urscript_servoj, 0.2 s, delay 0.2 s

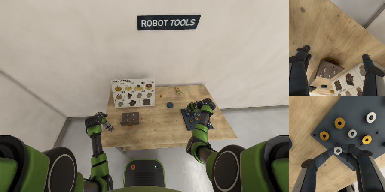R joints 31 18 78 40 -92 97, 545 -421 60, 0 0 -100, -57 -82 0, 12, tips 0 -15 145, 12 17 147, -12 11 146. L joints 20 -13 119 5 -63 -165, 447 305 97, 13 -22 -97, 86 50 0, 126, tips 0 75 145, 12 -74 147, -12 -74 147. Torso joints 710. Base. Head 0 52. Camera 109 -1 889, 62 0 -79, 0 -100 0
servoj([0.5466, 0.3109, 1.3628, 0.6978, -1.6068, 1.6871]) # right
rq_move(230) # right
set_thumb([0.000, -0.015, 0.145]) # right
set_index([0.012, 0.017, 0.147]) # right
set_middle([-0.012, 0.011, 0.146]) # right
servoj([0.3477, -0.2290, 2.0718, 0.0901, -1.1067, -2.8740]) # left
rq_move(0) # left
set_thumb([0.000, 0.075, 0.145]) # left
set_index([0.012, -0.074, 0.147]) # left
set_middle([-0.012, -0.074, 0.147]) # left
set_torso([0.710])
set_base([0.000, 0.000, 0.0000])
set_head([0.0008, 0.9009])

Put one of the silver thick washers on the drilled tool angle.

servoj([0.5447, 0.3109, 1.3782, 0.6980, -1.6176, 1.6987]) # right
rq_move(254) # right
set_thumb([0.000, -0.014, 0.145]) # right
set_index([0.012, 0.011, 0.145]) # right
set_base([0.000, 0.000, 0.0002])
set_head([-0.0006, 0.9005])
